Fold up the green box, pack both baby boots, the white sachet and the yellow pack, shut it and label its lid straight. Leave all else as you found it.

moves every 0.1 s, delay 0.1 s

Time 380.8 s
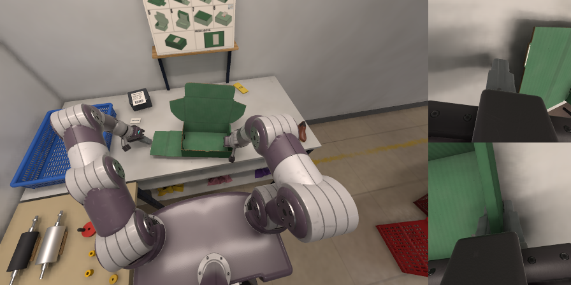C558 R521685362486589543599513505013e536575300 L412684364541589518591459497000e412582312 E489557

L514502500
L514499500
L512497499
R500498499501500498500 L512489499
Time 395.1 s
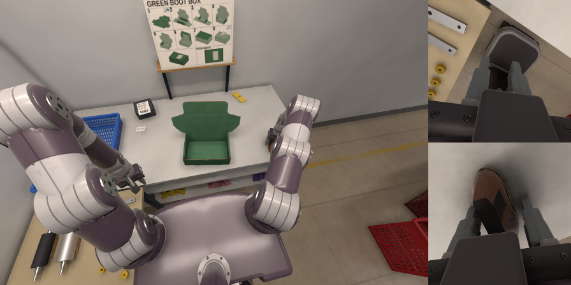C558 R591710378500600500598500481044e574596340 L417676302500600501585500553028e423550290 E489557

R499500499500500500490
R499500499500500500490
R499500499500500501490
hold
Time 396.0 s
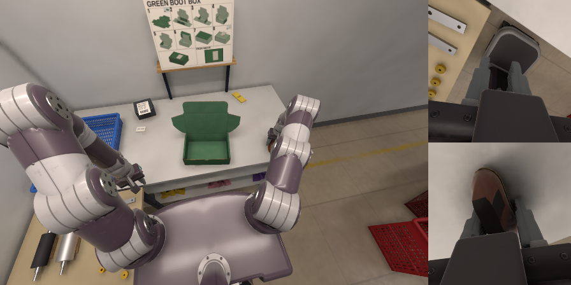C558 R591710377500600500598500481042e574596340 L417676302500600501585500553028e423550290 E489557

R500457500
R498449498
R490448496500499500500
R479455493499498500500
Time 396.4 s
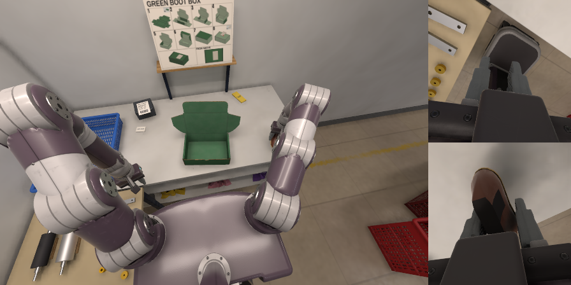C558 R590692377500600501598500482042e572583337 L416676302500600501585500553028e423550290 E489557

R462473489499497500500
R447489486499496500500
R439497483500495500500
R439498483500495501500
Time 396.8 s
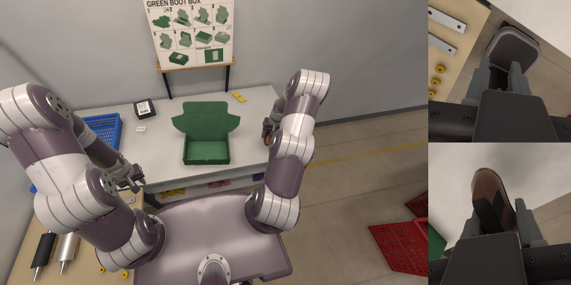C558 R573683373501600500599499486042e562570334 L417676302500600501585500553028e423550290 E489557

R439499482500495501500
R440499483499495501500
R440499483499495501500
R439499483500495501500
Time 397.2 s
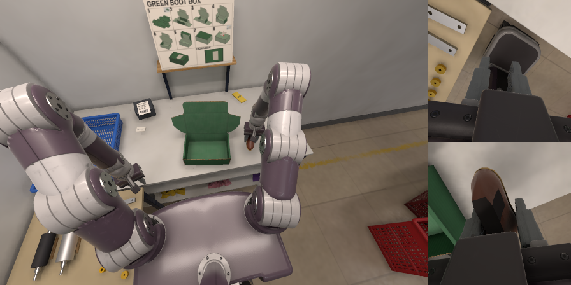C558 R548683366501600500600499494042e547564333 L417676302500600501585500553028e423550290 E489557

R439499484500495501500
R438499485500495501500
R440499492500496501500
R445500499500496501500
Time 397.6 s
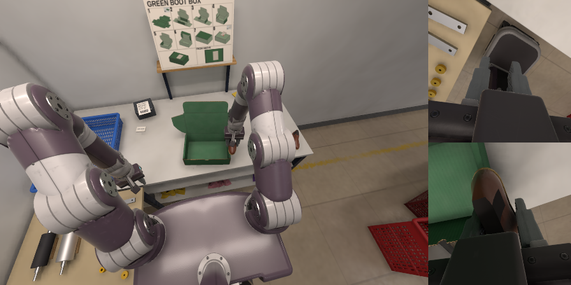C558 R522683360501600500600499501042e530562331 L417676302500600501585500553028e424550290 E489557

R459500507
R474500511
R487500508
hold
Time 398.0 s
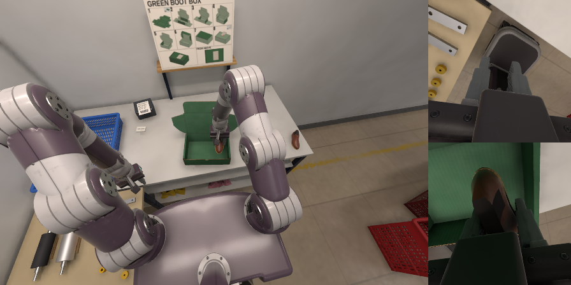C558 R507683363501600500600499504042e519565329 L417676302500600501585500553028e424550290 E489557

hold
hold
R501512499
R500526500
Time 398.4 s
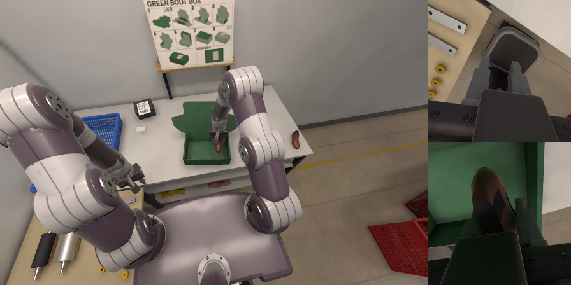C558 R506684363500600500600500504042e518566330 L417676302500600501585500553028e424550290 E489557

R500537500
R500540500
R501538500
R501532500
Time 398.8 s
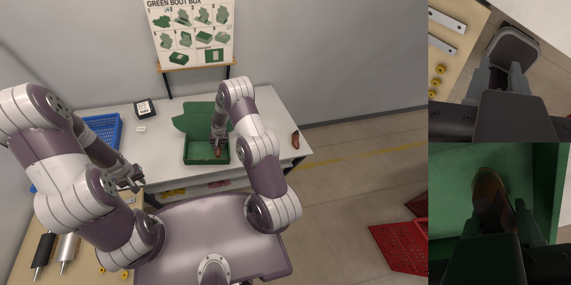C558 R506700363500600499600500504042e516577335 L417676302500600501585500553028e424550290 E489557

R500523500
R500515499
R501507499
R501501499
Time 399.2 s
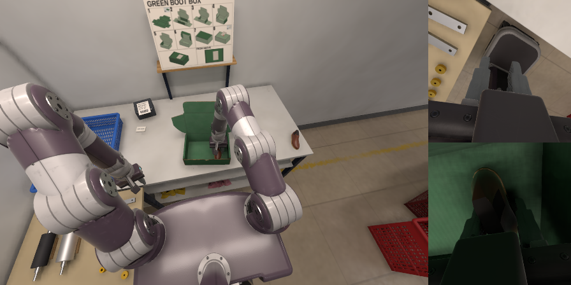C558 R506709363500600500600500504042e515586339 L417676302500600501585500553028e424550290 E489557

hold
hold
R500499499500500500514
R500499500500500500511
hold
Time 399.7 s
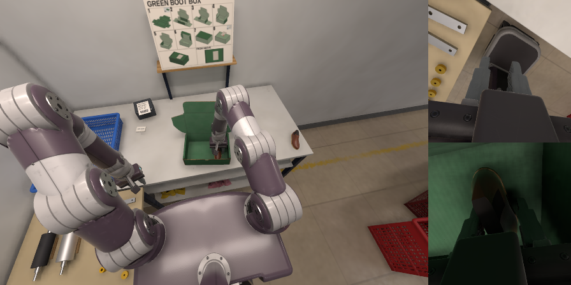C558 R506709363500600500600500504057e515587339 L417676302500600501585500553028e424550290 E489557

hold
R501497499
R501485499
R501470499
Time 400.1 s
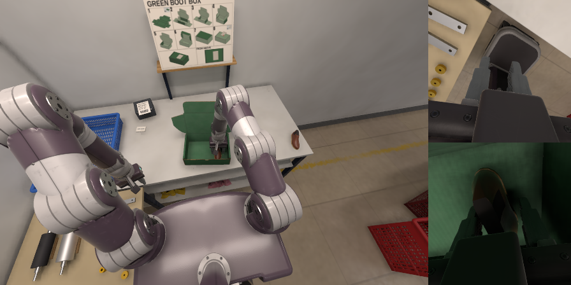C558 R506709364500600500600500504053e515586339 L417676302500600501585500553028e424550290 E489557

R500455499
R504447498500500500519
R521456497
R541472496499499500500
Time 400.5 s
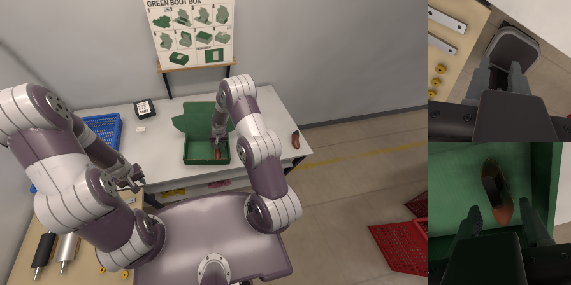C558 R507692363500600501600500504061e517572333 L417676302500600501585500553028e424550290 E489557

R557487495499498500500
R565496494499498500500
R569500493499498499500
R569500493500498499500
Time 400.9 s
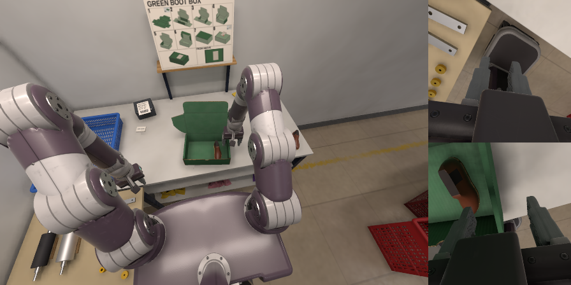C558 R528684362499600501600501506072e532564332 L417676302500600501585500553028e424550290 E489557

R569500493500498499500
R568500493500498499500
R568501494500497499500
R567501494
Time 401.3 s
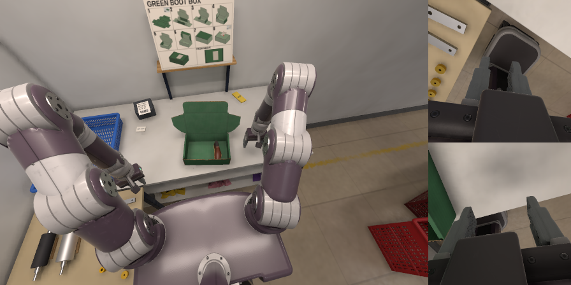C558 R556685360499600500600501509072e552564331 L417676302500600501585500553028e423550290 E489557

R568500493500498499500
R569500493500498499500
R567500494500497499500
R562500494
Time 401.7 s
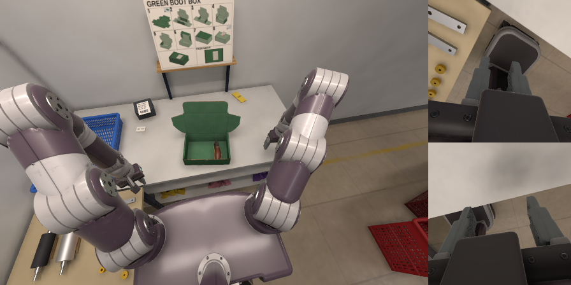C558 R584685358498600500599502512072e570566328 L417676302500600501585500553028e423550290 E489557

R550500494500498498500
R535500496
R519499498
R506499498
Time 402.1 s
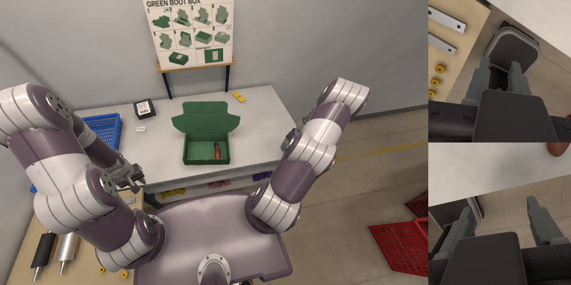C558 R605685356499600500599501515072e581571324 L416676302500600501585500553028e423550290 E489557

hold
hold
hold
hold
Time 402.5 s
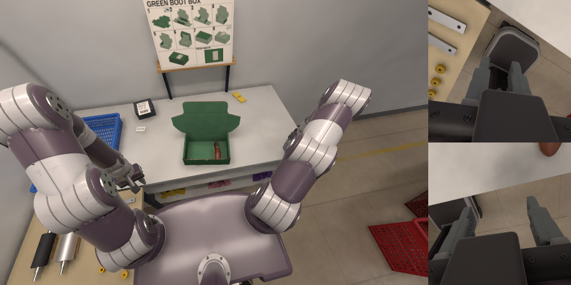C558 R607685356500600500599500515072e582571324 L417676302500600501585500553028e423550290 E489557

R500499499 B503500497
B513500489
B527500478
B540500468
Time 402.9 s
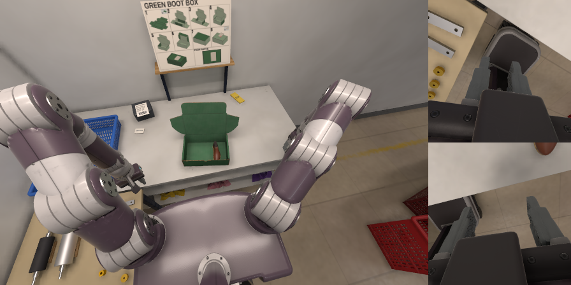C558 R607685357500600501599500515072e582571326 L416676304500600501585500553028e423550291 E489557

L499501505499500500500 B550500460
B557500455
B558500453
B555499455
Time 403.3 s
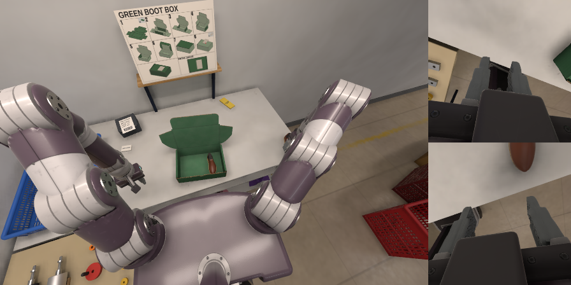C558 R607685356500600500599500515072e582571322 L417676303500600500585500553028e424550286 E489557

B548499461
B539500468
L500499497 B525500479
B511500491
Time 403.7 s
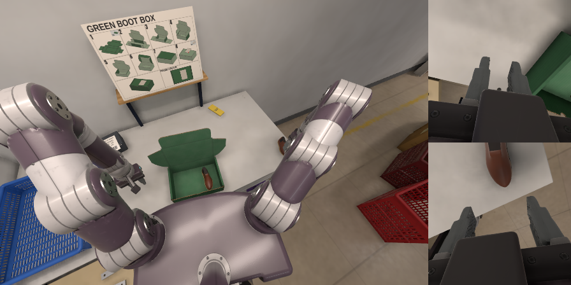C559 R607686355500600500599500515072e582571321 L417676301500600500585500553028e423550286 E489557

hold
hold
hold
hold
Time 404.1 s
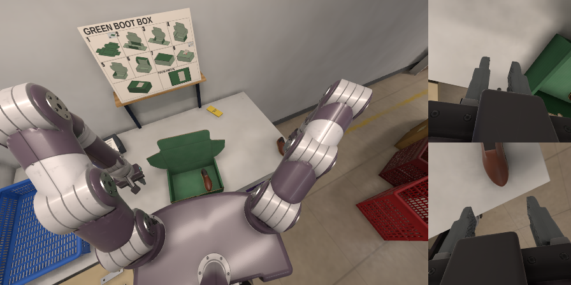C558 R607685356500600500599500515072e582571324 L416676303500600501584500554028e423550291 E489557

hold
hold
hold
hold
